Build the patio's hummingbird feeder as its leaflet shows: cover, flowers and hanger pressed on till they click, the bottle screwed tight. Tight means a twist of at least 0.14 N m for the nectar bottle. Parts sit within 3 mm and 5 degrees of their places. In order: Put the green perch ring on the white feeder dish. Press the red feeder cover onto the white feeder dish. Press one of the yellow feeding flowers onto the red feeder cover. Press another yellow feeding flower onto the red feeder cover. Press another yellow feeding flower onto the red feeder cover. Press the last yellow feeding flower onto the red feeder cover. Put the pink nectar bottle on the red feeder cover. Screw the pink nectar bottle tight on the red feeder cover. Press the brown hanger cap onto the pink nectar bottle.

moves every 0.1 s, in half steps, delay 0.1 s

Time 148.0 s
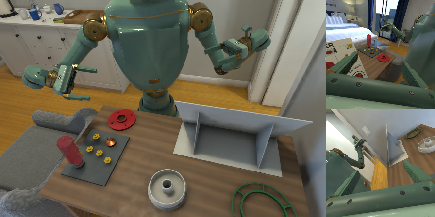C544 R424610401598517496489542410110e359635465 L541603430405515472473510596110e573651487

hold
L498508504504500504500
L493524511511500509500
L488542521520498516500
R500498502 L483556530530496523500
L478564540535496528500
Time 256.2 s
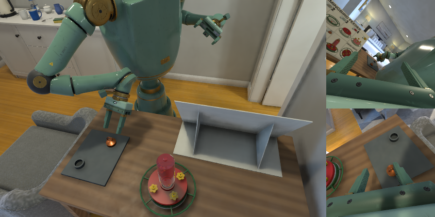C544 R434654379469572438412503548062e386596388 L542601482452491413430444544110e510606573

R482524516
R491512507
R498504502502500500500
hold
hold
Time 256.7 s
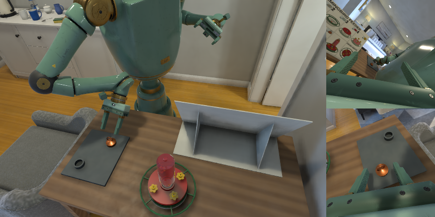C544 R431659382468571437411499545062e386596389 L542601482452491413430444544110e510606573

R497516490
R494532479
R494536477
R494536483
R497534492
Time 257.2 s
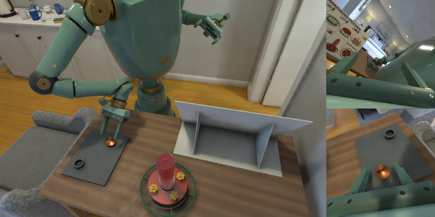C544 R430665379468571437411499545062e387596387 L542601482452491413430444544110e510606573

R498532498
R500528500
R502524500
R500512500
R500502500
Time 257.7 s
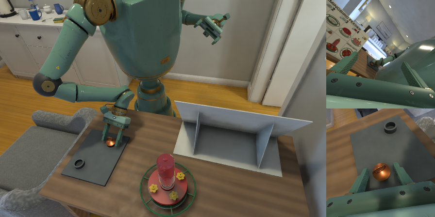C544 R430674377468571437411499545062e390598388 L542601482452491413430444544110e510606573

hold
R500500500500500500471
hold
hold
hold
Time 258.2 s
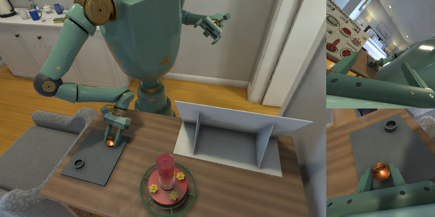C544 R430674377468571437411499545043e390598388 L542601482452491413430444544110e510606573

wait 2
R500472502
R500440500500498500500
R501420494500496500500
R505410486500492500500
R514414463498488502500
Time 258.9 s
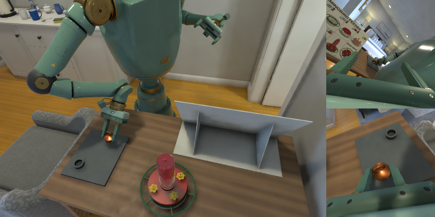C544 R430663377469571437410500544043e386593386 L542601482452491413430444544110e510606573

R522424438498486502500
R528434422500486500500
R531442415500484500500
R537448415500482500500
R543450418498480500500
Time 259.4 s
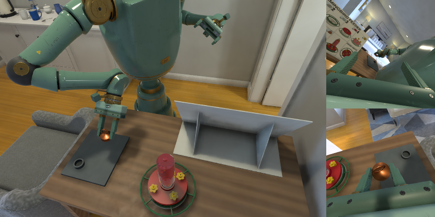C544 R436643360477571433405499531043e384577377 L542601482452491413430444544110e510606573

R555448429498480500500
R568446443500480498500
R582444460500482498500
R591448479500482500500e546532479
R595452496498482500500
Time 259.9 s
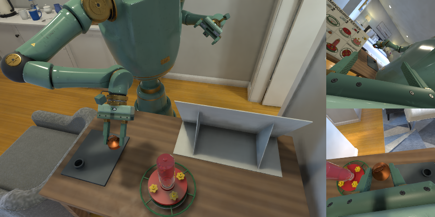C544 R453629343490571430401499513043e388573373 L542601482452491413430444544110e510606573

R596456504498484500500
R598464504500486500500
R597474498500486498500
R587486491500488498500
R572498487500492500500
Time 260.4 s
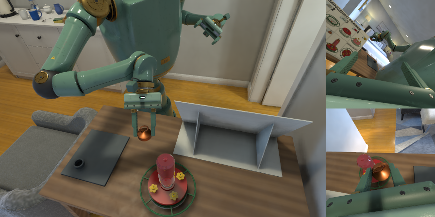C544 R482618341502571430400499497043e412587367 L542601482452491413430444544110e510606573

R550506487
R527508489
R511504493
R502502498
hold
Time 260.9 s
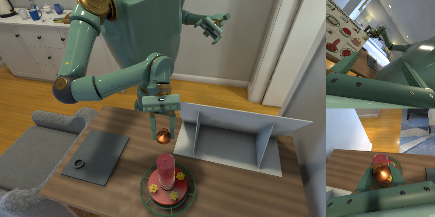C544 R492619338503571430400499495043e419590367 L542601482452491413430444544110e510606573

hold
R500504480
R500508460
R501510452
R501512454
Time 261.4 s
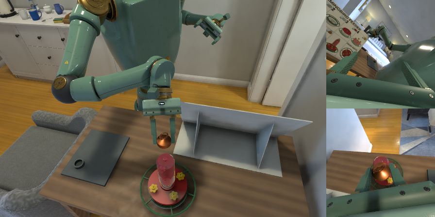C544 R492621333503571430400499495043e419588366 L542601482452491413430444544110e510606573

R499514466
R500514480
R499516492
R500518498
R500516500
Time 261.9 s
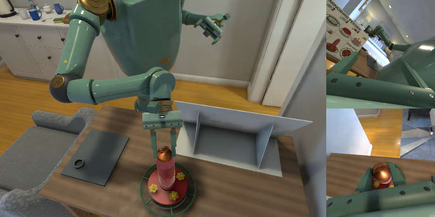C544 R492625326503571430400499495043e418588366 L542601482452491413430444544110e510606573

R500514502
R498516504504500500500
R498512504
hold
hold
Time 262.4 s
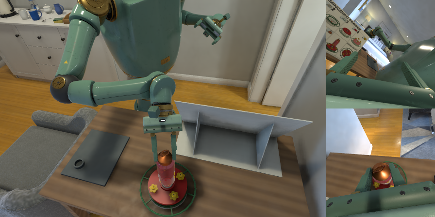C544 R493627326504571430400500495043e418589367 L542601482452491413430444544110e510606573

hold
R498514504
R498516504
R498516504504498502500
hold
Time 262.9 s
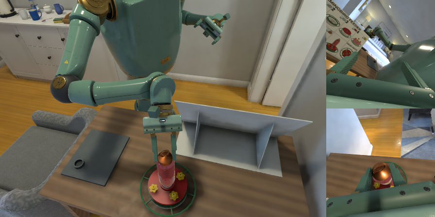C544 R493628326504571429400500495043e418589367 L542601482452491413430444544110e510606573

hold
R498508504502500500500
R498500502500500500508
R498498500
hold
R498496500
R498494500
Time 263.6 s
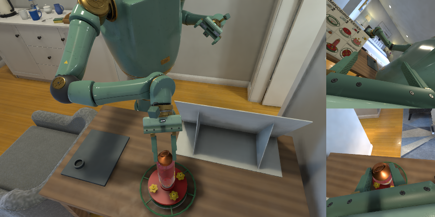C544 R493628326504571429400500495043e418589367 L542601482452491413430444544110e510606573

R498492500498500500500
R500490502
hold
hold
hold
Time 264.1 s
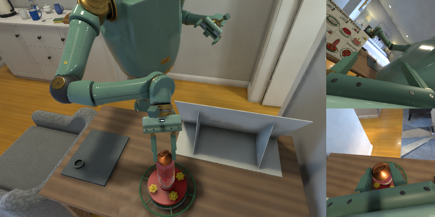C544 R493627325504571429400500495043e418589366 L542601482452491413430444544110e510606573

hold
R500496502
R500500502
R500502502
R500500502500500500517
hold
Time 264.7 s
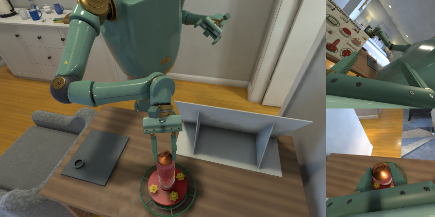C544 R493627325504570429400500495044e418589367 L542601482452491413430444544110e510606573

hold
hold
R498498504
R498480516
R499460534
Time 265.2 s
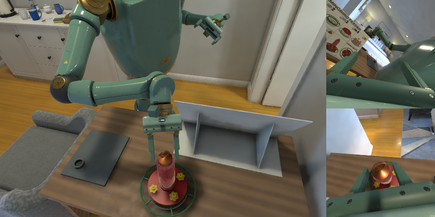C544 R493626327504571429400500494060e418589366 L542601482452491413430444544110e510606573

R497446552
R495440564
R498450562
R498464554
R498476540
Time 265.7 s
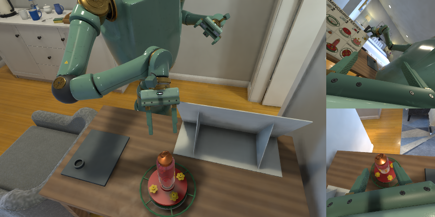C544 R492612343505570429400501494060e420590367 L542601482452491413430444544110e510606573

R500486522
R501494510
hold
hold
hold
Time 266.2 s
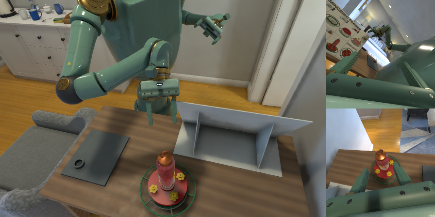C544 R492610345504570429400500494060e422590367 L542601482452491413430444544110e510606573

hold
hold
hold
hold
hold
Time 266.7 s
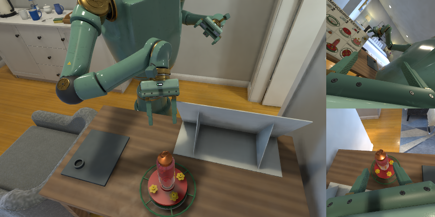C544 R492610345504570429400500494060e422590367 L542601482452491413430444544110e510606573

hold
hold
hold
hold
hold
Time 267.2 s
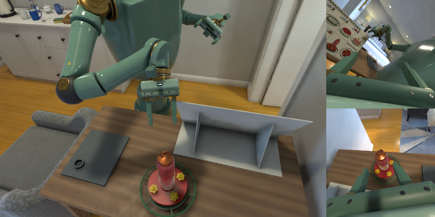C544 R492610345504570429400500494060e422590367 L542601482452491413430444544110e510606573

done
